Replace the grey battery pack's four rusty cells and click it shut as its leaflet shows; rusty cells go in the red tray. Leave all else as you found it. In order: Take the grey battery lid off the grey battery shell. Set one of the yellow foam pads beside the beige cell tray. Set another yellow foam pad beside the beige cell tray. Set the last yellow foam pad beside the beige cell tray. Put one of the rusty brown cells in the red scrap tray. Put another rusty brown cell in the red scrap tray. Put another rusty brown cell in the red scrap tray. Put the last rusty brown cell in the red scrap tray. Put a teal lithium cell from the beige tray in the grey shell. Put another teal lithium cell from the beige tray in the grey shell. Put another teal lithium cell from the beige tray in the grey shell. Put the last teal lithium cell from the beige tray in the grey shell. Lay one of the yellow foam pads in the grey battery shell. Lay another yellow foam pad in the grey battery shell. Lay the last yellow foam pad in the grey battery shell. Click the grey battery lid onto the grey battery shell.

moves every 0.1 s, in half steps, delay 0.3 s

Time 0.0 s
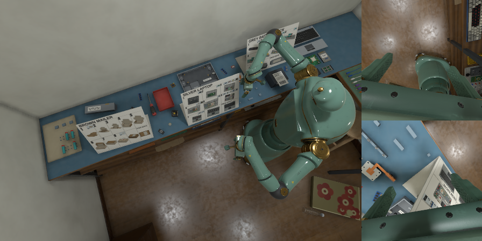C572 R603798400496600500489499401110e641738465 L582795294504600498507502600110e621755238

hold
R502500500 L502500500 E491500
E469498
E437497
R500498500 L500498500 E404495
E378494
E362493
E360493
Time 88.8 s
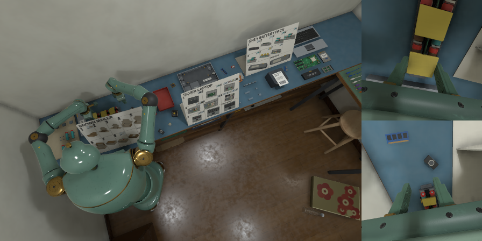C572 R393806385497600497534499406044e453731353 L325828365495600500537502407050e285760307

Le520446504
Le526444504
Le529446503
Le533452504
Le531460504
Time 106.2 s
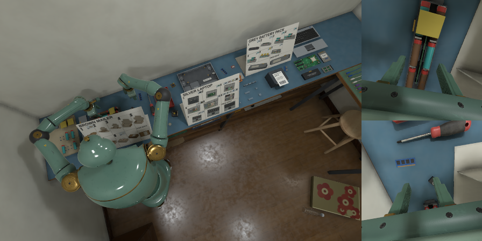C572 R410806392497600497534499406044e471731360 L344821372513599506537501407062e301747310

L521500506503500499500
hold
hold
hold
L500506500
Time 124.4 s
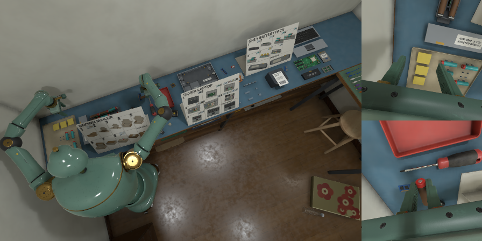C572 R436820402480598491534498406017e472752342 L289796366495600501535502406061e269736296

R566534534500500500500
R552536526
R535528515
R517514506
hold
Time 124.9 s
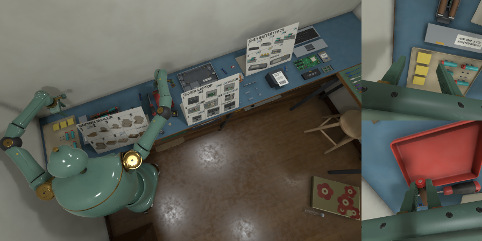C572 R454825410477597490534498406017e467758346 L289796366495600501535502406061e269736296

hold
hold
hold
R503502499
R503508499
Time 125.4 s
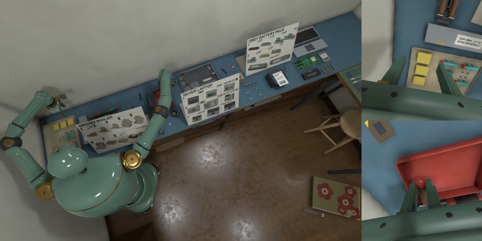C572 R457828412477597490534499406017e466760347 L289796366495600500535502406061e269736296

R503518499
R503524499
R502526501
R504524501
R504520500
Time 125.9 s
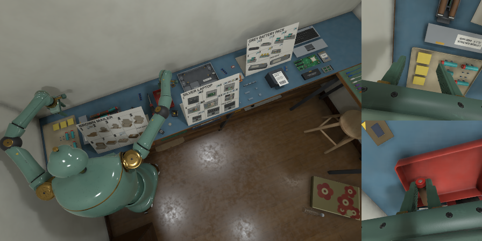C572 R458833412477597490534498406017e466762347 L289796366495600500535502406061e269736296

R503516499500500500515
R501508498500500500508
hold
hold
hold
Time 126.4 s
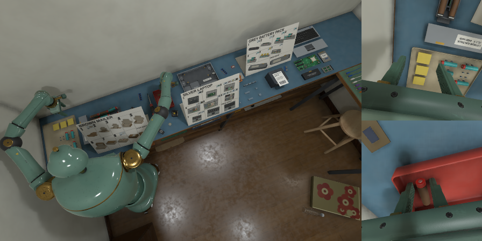C572 R459837412477597490534498406025e464765348 L289796366495600500535502406061e269736296

hold
R504480501
R502458501
R484440492
R462430481
R443442474501500498500
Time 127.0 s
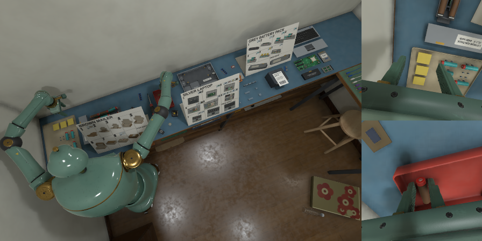C572 R459833412477597490534499406025e465763348 L289796366495600500535502406061e269736296

R432462472502500494500
R422480470504500491500
R416492468505500487500
R418496469505500487500
R421498472505500487500
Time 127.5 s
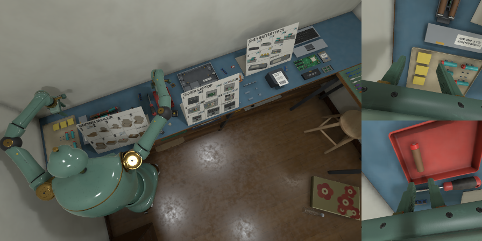C572 R443821406482598492533499406025e471753343 L289796366495600500535502406061e269736296

R421502470505500487500
R417504464505500487503
R415502464505500487500
R415498465505500487495
R412496467505500487500
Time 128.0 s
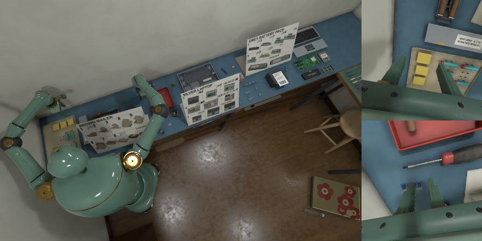C572 R418821397497600498533499406028e465749346 L289796366495600500535502406061e269736296

R408494467505500487500
R408496465505498487500
R410498466505498487500
R413500469505500487500
R417504471505500487500
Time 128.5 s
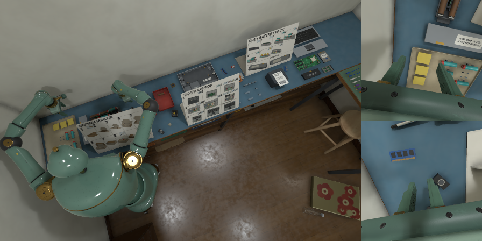C572 R393820389511599503534499406023e447745352 L289796366495600500535502406061e269736296

R421516470503500493500
R425526472
R440528477
R457522484502500501500
R478510491
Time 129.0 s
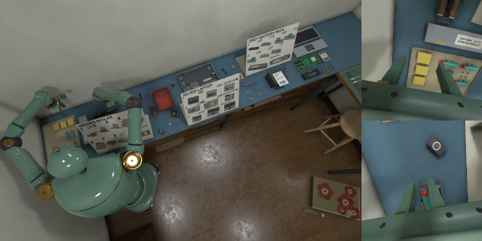C572 R373824382518598505533499406023e424746355 L289796366495600500535502406061e269736296

hold
R501500498
hold
hold
R501502498
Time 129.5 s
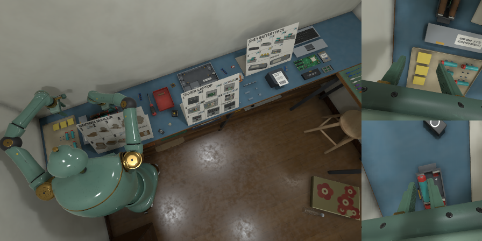C572 R367827380518598506533500406023e418749355 L289796366495600500535502406061e269736296

R501506498
R503512499
R503516499
R504518500
R504518500
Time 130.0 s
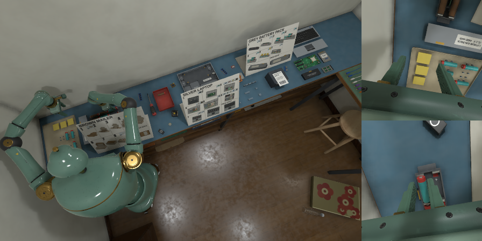C572 R367829380518598506533500406023e418750355 L289796366495600500535502406061e269736296

R504514500
R503510499
hold
R500500500
R500498500500500500492
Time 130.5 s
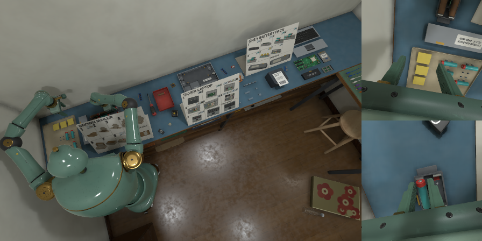C572 R368833380518598506533500406023e419752356 L289796366495600500535502406061e269736296

hold
R501498498500500500492
hold
hold
hold
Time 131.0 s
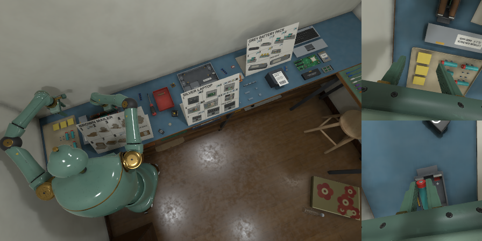C572 R368834380518598506533500406017e419752356 L289796366495600500535502406061e269736296

R501492498
R501486498
R503482499
R504480495499500502500
R504484491497500507500
R502488488494500515500
R505494487492500516500
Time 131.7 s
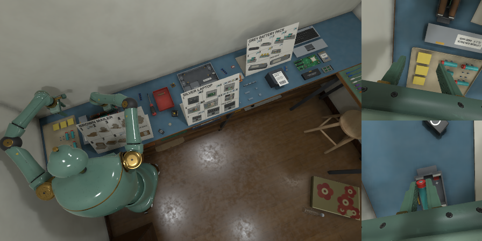C572 R368831380518598506533500406017e420750355 L289796366495600500535502406061e269736296

R506498483492500516500
R508502479494500517500
R510504478494500515500
R510508480496500511500e532506499
R506510483496500509500e522504498
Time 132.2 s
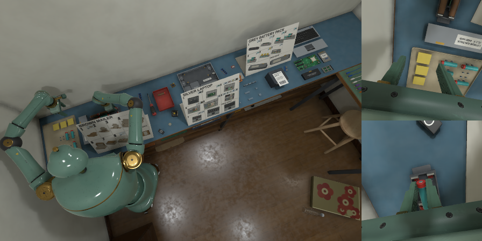C572 R369829376503600500533499406017e431752356 L289796366495600500535502406061e269736296

R504510489e513508501
R501510496
R500508500
hold
hold
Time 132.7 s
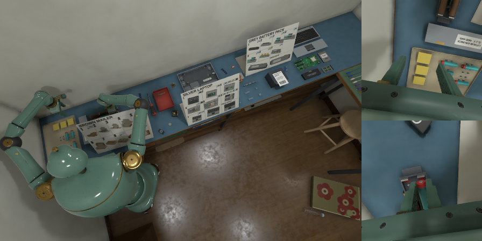C572 R370832372496600498533499406017e437754356 L289796365495600500535502406061e269737296

hold
hold
Re491476496
Re479454492
Re476446489
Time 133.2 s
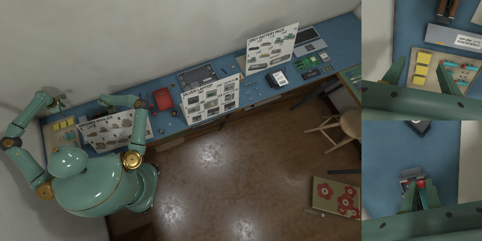C572 R370832372496600498534499406017e436754356 L289796366495600500535502406061e269737296

R501498498e475450488
Re471450487
Re471456487 Le498504499
hold
hold
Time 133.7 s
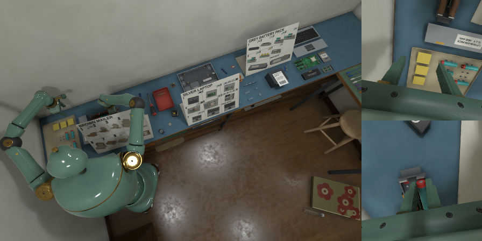C572 R370833372496600498534499406017e430741353 L289796366495600500535502406061e269736296

hold
hold
hold
R498500499
hold
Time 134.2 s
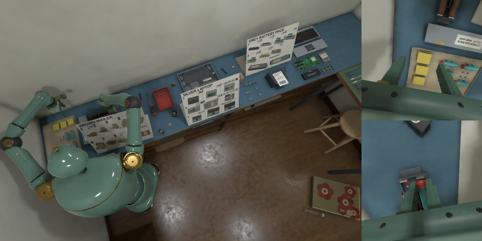C572 R370832372496600498534499406017e428738352 L289796366495600500535502406061e269737296

R498504499e504514506 Le500500500
R498506499e506518507
R501508498e507514505
R501508498e505514504
R501508498e507516505
R501506498e505514504
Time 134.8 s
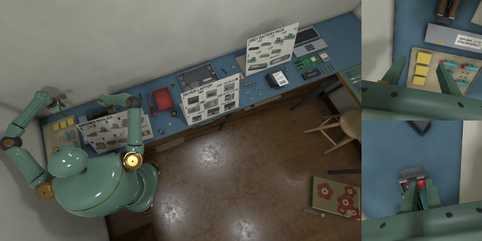C572 R370834372496600498534499406017e429741353 L289796366495600500535502406061e269737296

R501508498e503510503
R500504500e502504501
R501500498
hold
hold
